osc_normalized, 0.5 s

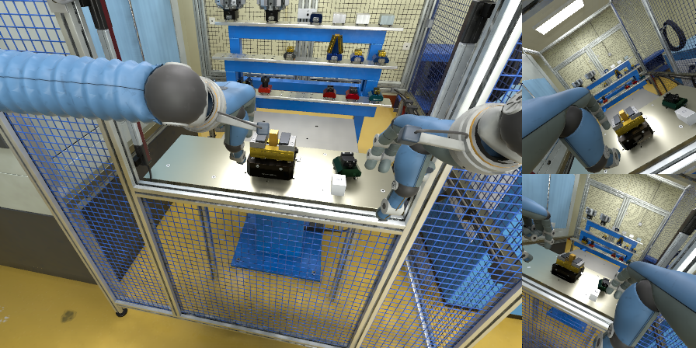R 588 -141 1104, 17 17 -97, 99 0 17, 107, tips 27 9 198, 42 142 200, 11 142 200, -18 65 106. L 676 177 1117, 36 -1 -93, -93 -1 -36, 33, tips 27 -34 198, 27 -116 200, 11 -70 120, -18 -65 106. Camera 105 18 1466, 78 16 -60, 20 -98 0

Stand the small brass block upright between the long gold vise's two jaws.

[-0.001, 0.002, 0.001, 0.000, 0.000, 0.000, -0.40, 0.000, 0.000, 0.000, 0.000, 0.000, 0.000, 0.000, 0.000, 0.000, 0.000, 0.000, 0.000, -0.252, 0.098, -0.019, 0.000, 0.000, 0.000, 0.56, 0.000, 0.000, 0.000, 0.000, 0.000, 0.000, 0.000, 0.000, 0.000, 0.000, 0.000, 0.000]
